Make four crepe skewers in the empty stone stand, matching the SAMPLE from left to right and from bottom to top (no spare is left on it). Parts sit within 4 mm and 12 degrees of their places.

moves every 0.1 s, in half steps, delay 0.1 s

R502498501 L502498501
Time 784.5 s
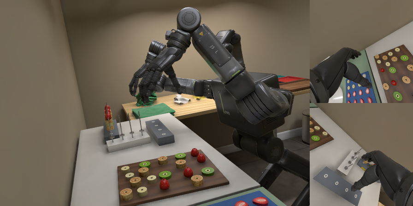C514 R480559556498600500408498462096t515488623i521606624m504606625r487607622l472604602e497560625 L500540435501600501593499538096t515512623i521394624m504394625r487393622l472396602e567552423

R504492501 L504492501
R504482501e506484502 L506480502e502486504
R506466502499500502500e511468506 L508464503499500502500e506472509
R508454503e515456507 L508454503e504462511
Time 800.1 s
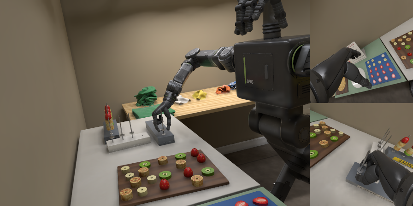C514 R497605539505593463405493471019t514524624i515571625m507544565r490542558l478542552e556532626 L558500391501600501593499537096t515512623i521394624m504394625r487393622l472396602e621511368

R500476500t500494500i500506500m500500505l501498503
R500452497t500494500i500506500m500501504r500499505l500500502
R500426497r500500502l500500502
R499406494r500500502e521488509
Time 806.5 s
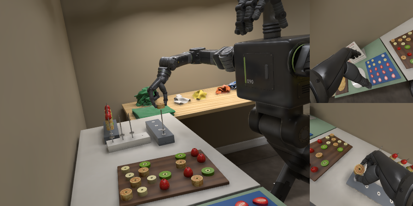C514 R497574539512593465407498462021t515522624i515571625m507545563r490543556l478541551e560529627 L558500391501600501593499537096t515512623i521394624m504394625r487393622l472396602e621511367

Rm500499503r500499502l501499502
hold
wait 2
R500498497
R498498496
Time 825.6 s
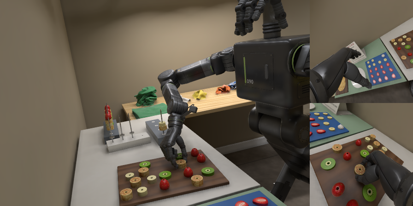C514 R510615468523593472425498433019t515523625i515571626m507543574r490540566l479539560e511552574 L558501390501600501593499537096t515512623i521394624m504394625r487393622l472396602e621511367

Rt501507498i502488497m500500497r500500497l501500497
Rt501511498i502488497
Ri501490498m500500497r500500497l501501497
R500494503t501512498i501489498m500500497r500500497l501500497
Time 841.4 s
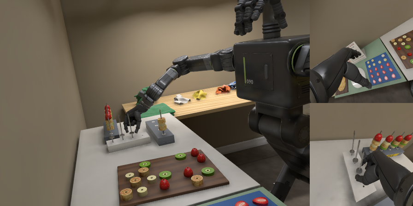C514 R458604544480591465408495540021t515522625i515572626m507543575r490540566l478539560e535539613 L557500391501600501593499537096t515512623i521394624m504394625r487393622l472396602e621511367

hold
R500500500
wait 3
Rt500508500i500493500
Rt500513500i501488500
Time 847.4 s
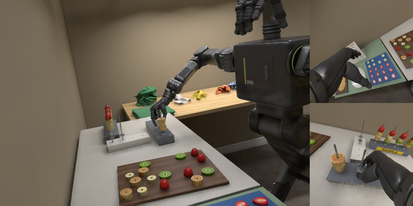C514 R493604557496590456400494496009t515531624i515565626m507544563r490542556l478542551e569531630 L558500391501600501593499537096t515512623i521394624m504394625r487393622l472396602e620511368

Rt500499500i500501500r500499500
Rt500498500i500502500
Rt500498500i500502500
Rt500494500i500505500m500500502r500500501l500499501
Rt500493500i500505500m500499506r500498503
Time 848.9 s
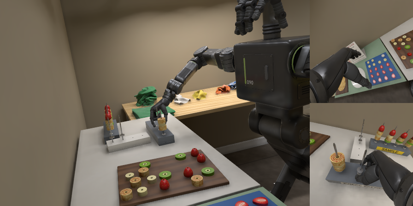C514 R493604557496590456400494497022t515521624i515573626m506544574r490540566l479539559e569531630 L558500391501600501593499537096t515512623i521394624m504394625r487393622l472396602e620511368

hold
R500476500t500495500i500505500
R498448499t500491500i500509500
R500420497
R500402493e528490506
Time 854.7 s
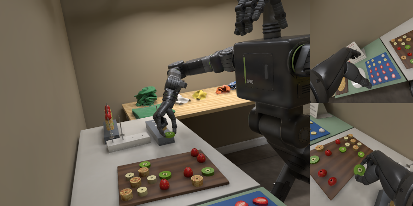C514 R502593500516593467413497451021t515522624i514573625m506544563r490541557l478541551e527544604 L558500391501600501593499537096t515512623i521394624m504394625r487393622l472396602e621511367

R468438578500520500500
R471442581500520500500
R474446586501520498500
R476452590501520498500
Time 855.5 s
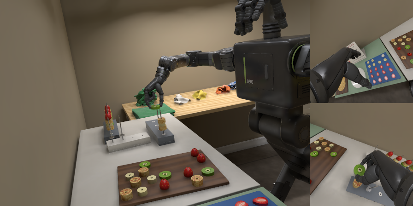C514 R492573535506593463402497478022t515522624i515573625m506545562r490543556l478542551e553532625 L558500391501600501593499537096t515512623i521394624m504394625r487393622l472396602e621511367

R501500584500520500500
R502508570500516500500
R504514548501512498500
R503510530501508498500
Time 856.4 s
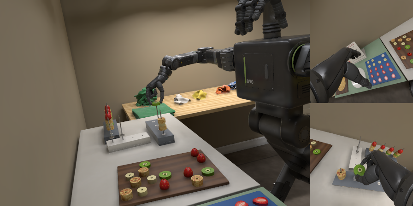C514 R492574557499593463400498496022t515522624i515573625m506545562r490543556l478542551e572530631 L558500391501600501593499537096t515512623i521394624m504394625r487393622l472396602e621511367

hold
R498498496
hold
hold
hold
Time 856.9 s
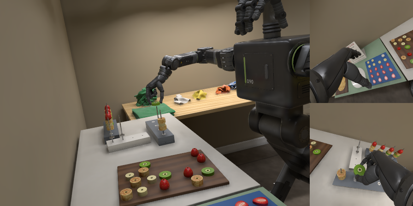C514 R492574557499593463400498496022t515522624i515573625m506545562r490543556l478542551e572530630 L558500391501600501593499537096t515512623i521394624m504394625r487393622l472396602e621511367

R498502499
R500506497
R500508497
R501508498
R500510500
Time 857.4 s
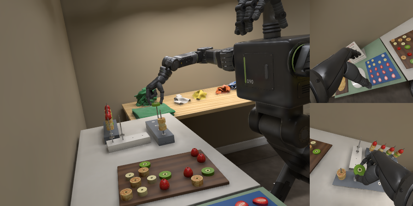C514 R492575557499593463400498496022t515522624i515573625m506545562r490543556l478542551e572530630 L558500391501600501593499537096t515512623i521394624m504394625r487393622l472396602e621511367

R498510499
R498506499
hold
hold
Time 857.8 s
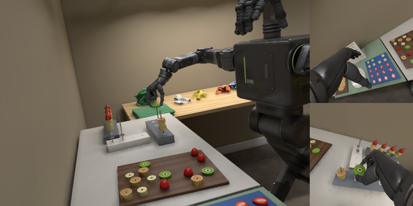C514 R492577557499593463400498496022t515522624i515573625m506545562r490543556l478542551e572529630 L558500391501600501593499537096t515512623i521394624m504394625r487393622l472396602e621511367

R500516500
R502536501
R502558504
R501572506
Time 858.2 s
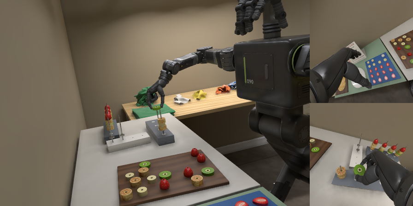C514 R492581557499593463400498496022t515522624i515573625m506545562r490543556l478542551e572529630 L558500391501600501593499537096t515512623i521394624m504394625r487393622l472396602e621511367

R500576503
R500572500
R500554500
R500532500t501509498i501491498
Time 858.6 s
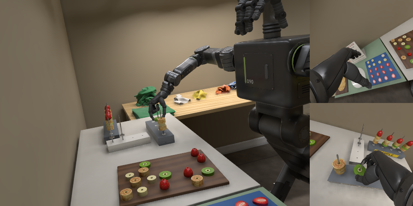C514 R493597558500593463400498496022t515522624i515573626m506545562r490543556l478542551e569529630 L558500391501600501593499537096t515512623i521394624m504394625r487393622l472396602e621511367

R498514499t500503500i500497500
Rt500499500i500501500
Rt500499500i500501500
Rt500498500i500502500
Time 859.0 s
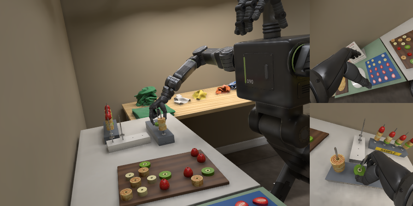C514 R493602558500593463400498496023t515521625i515574626m506545562r490543556l478542551e567530629 L558500391501600501593499537096t515512623i521394624m504394625r487393622l472396602e621511367

Rt500498500i500502500
Rt500494500i500505500m500499502r500499501l500499501
Rt500494500i500505500m500499506r500497503l501497503
Rm500498507r500498506l501498506
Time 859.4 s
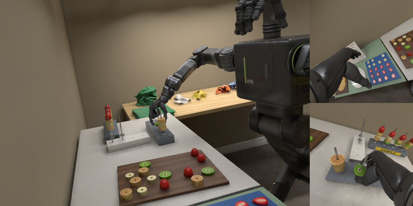C514 R493602558499593463400498496030t515516625i515578626m506544564r490542557l478541551e567530629 L558500391501600501593499537096t515512623i521394624m504394625r487393622l472396602e621511367

Rm500499507l501499504
R501494498m500500505r500500503
R501474498m500501504r500500502l500500502
R500448497r500500502e519502505
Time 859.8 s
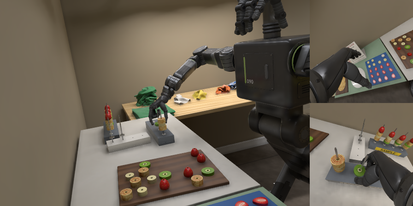C514 R493601558500593463400498496033t515513625i515580626m506543572r490540562l479540556e567530630 L558500391501600501593499537096t515512623i521394624m504394625r487393622l472396602e621511367

R499420494r500500502
R499400489500502500500r500500502l500500502
R494402465500504500500r500500502
R487418437500506500500t500501500i500499500
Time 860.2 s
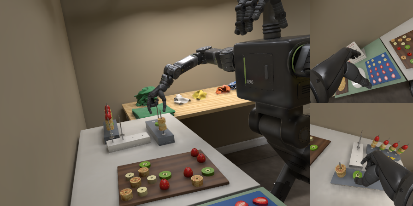C514 R492583556498593463400497498034t515513625i515580626m506544574r490540565l478539559e571529630 L558500391501600501593499537096t515512623i521394624m504394625r487393622l472396602e621511368

R482446408500508500500t501505499i501495499l501500500
R479474393500510500500t500502500i500498500l501500500
R478498387500510500500t500504500i500496500
R479512389500512500500t500499500i500501500e378516432
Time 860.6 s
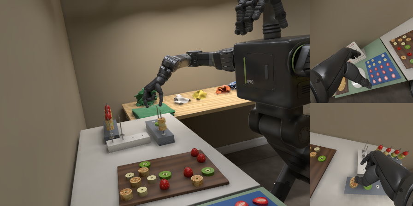C514 R489573536496593463400497504029t515516624i515577625m506544574r490540566l479539559e554532625 L558500391501600501593499537096t515512623i521394624m504394625r487393622l472396602e621511368

R480522391500512500500
R481528393500510500500
R483536394500510500500
R483538397500512500500
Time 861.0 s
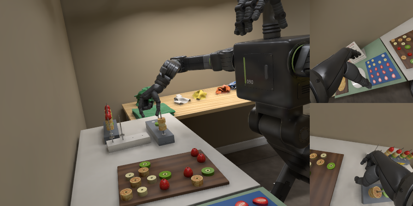C514 R485579513494593464401498512030t515516624i515578625m506544574r490540566l479539559e530536609 L558500391501600501593499537096t515512623i521394624m504394625r487393622l472396602e621511368

R484542399500512500500
R485546401499510502500
R485546401499510502500e453528394
R485546401500510500500
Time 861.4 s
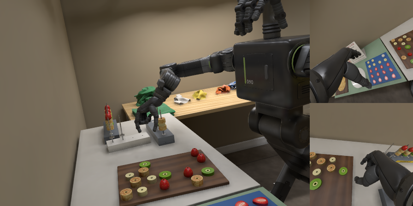C514 R481587494491593464402498519030t515515624i515578625m506544574r490540566l479539559e514543586 L557501390501600501593499537096t515512623i521394624m504394625r487393622l472396602e621511368

R484548402500510500500
R483550407499510502500
R485544418499510502500
R488536433499508502500
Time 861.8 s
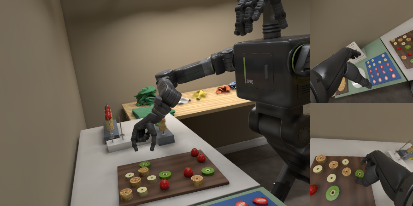C514 R477598472489593465404498526030t515515624i515578625m506544574r490540566l479539559e508549562 L557501390501600501593499537096t515512623i521394624m504394625r487393622l472396602e621511367

R492526451
R496516469500502500500
R499506489500502500500
hold
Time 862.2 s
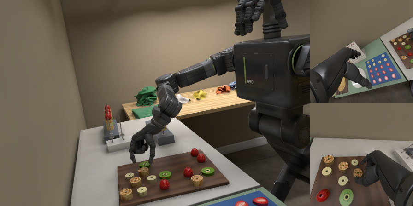C514 R475605459487593465405498530030t515515624i515578625m506544574r490540566l479539559e508553549 L557501390501600501593499537096t515512623i521394624m504394625r487393622l472396602e621511367

R500498503
hold
R502500501
R500512503
R502526504
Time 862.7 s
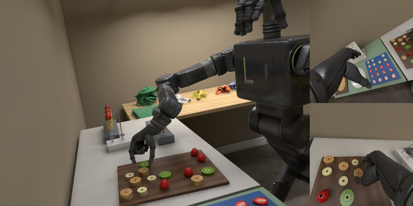C514 R475605459487593465405498530030t515515624i515578625m506544574r490540566l479539559e508553548 L557501390501600501593499537096t515512623i521394624m504394625r487393622l472396602e621511368

R502534504
R502536501
R500528503
R500518503t500503500i500497500
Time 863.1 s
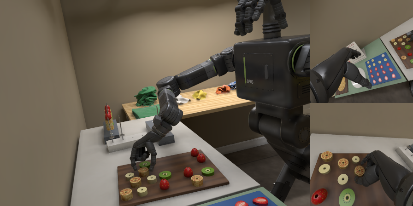C514 R475613459487593465405498530030t515515624i515578625m506544574r490540566l479539559e509557548 L557501390501600501593499537096t515512623i521394624m504394625r487393622l472396602e621511367

R500508503t500508500i500492500
R500504503t500512500i500489500
Rt500501500i500499500
Rt500504499i500496499m500500499r500500499l500500499
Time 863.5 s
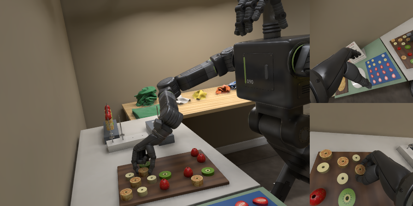C514 R475615460487593465405498530019t515523624i515571625m506544574r490540566l479539559e509558548 L557501390501600501593499537096t515512623i521394624m504394625r487393622l472396602e621511367

Rt500509498i501491498m500500497r500500497l500500497
Rt501511498i501489498
Rm500500497r500500497l501500497
Rt501511498i501490498m500500497r500500497
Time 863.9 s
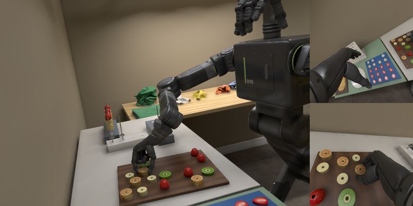C514 R475615460487593465405498530018t515523624i515569625m506544571r490540563l479540556e509558548 L557501390501600501593499537096t515512623i521394624m504394625r487393622l472396602e621511368

Rm500500497r500500497l500501498
Rm500500497r500500497l500500498
R502496504
R504496505m500500497r500501497l500501498
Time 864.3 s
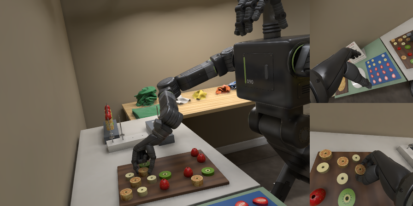C514 R475615460487593465405498530018t515524624i515569625m506544567r491540559l479540554e509558548 L557501390501600501593499537096t515512623i521394624m504394625r487393622l472396602e621511368

hold
Rm500500497l500501498
Rm500501498r499501499l500501499
hold
R502488507
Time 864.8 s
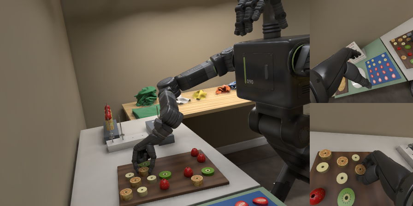C514 R475615460487593465405498531018t515524624i515569625m506544563r490541557l478542551e509558548 L557501390501600501593499537096t515512623i521394624m504394625r487393622l472396602e621511368

R503466512r500502499
R505444529500498500500
R510432556500494500500
R513428578500492500500
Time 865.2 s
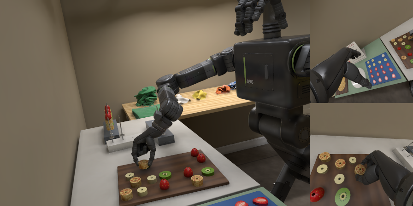C514 R476609463487593465405498530018t515524624i515569625m506545563r490543556l478542551e508555552 L557501390501600501593499537096t515512623i521394624m504394625r487393622l472396602e621511368

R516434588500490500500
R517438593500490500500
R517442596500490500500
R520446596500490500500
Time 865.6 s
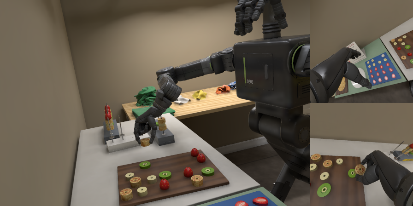C514 R479593483489593464403497523018t515524624i515569625m506545563r490543556l478542551e509547572 L557501390501600501593499537096t515512623i521394624m504394625r487393622l472396602e621511367

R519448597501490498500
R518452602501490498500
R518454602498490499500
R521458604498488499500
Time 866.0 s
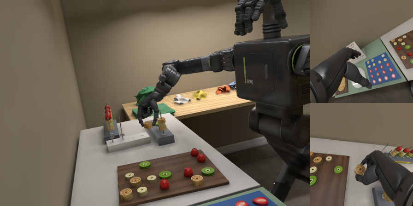C514 R483584501491593464401497517018t515524624i515569625m506545563r490543556l478542551e518540594 L557501390501600501593499537096t515512623i521394624m504394625r487393622l472396602e621511367

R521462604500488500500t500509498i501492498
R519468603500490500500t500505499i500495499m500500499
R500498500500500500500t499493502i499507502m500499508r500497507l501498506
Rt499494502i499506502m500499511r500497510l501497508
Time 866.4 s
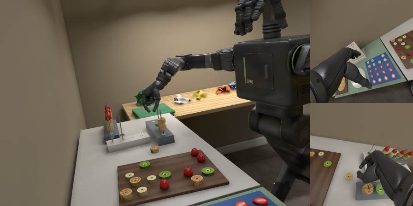C514 R487576524494593463400497509001t516535622i516559623m507545563r490543556l478542551e538535616 L558500391501600501593499537096t515512623i521394624m504394625r487393622l472396602e621511367

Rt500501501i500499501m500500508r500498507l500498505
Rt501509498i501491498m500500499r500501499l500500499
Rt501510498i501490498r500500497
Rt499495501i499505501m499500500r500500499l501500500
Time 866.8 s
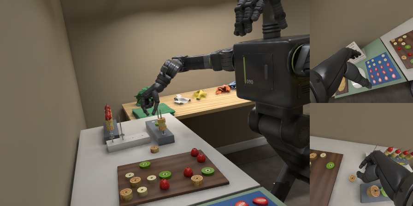C514 R486577518494593463401497510002t516534623i516560624m507544572r490540564l479539557e532536611 L557501390501600501593499537096t515512623i521394624m504394625r487393622l472396602e621511367

R499504489500496500500t499486502i499514502m499501503r500499503l500500504
R493512467500492500500t499481502i499518502r500500504
R485520443500484500500t500484501i499515501m500500502r500500502l500500502
R481528423500478500500r500500501
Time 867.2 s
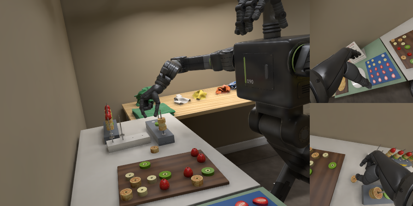C514 R485579514495593463400497506021t515522624i515572625m506544572r490540565l478539560e530537609 L558500391501600501593499537096t515512623i521394624m504394625r487393622l472396602e621511367

R478534413500474500500i500504500m500500501
R478534407500474500500m500500501
R476532406500472500500e453514429
R476532406500472500500e458512427
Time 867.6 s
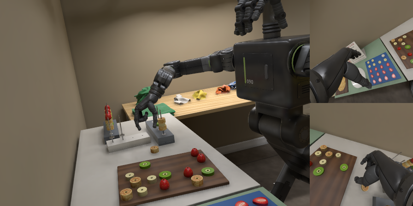C514 R481585498502593463401498490031t515515625i515578626m506544574r490540566l479539560e520541596 L557500391501600501593499537096t515512623i521394624m504394625r487393622l472396602e621511367

R476530409499474502500
R479534406499474502500
R479532409499474502500
R479532409500472500500
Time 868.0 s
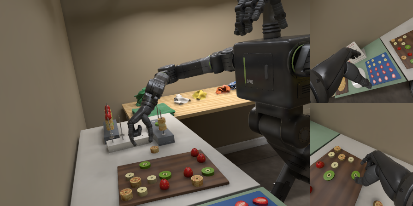C514 R476594475510593464406498467031t515515625i515578626m506544574r490540566l479539560e512544580 L557501390501600501593499537096t515512623i521394624m504394625r487393622l472396602e621511367

R478532407499472502500
R479530409499474502500
R482526418499476502500
R484522432499480502500
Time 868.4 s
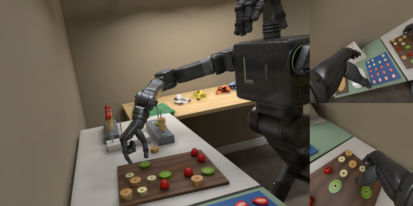C514 R471601456518593467414498449031t515515625i515578626m506544574r490540566l479539560e507548561 L557501390501600501593499537096t515512623i521394624m504394625r487393622l472396602e621511367

R488516450499486502500
R490508467499490502500
R495502484
R498500496
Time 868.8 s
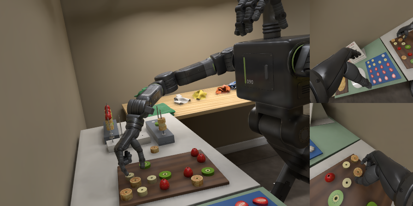C514 R469604445521593469420498440031t515515625i515578626m506544574r490540566l479539560e507550547 L557501390501600501593499537096t515512623i521394624m504394625r487393622l472396602e621511367

R499498502500500500500
R500498503
hold
R502508501
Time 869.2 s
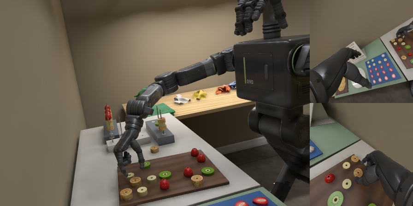C514 R469604445521593469420498440031t515515625i515578626m506544574r490540566l479539560e507550546 L557501390501600501593499537096t515512623i521394624m504394625r487393622l472396602e621511368

R499522502
R500536503
R500538503
R500534503
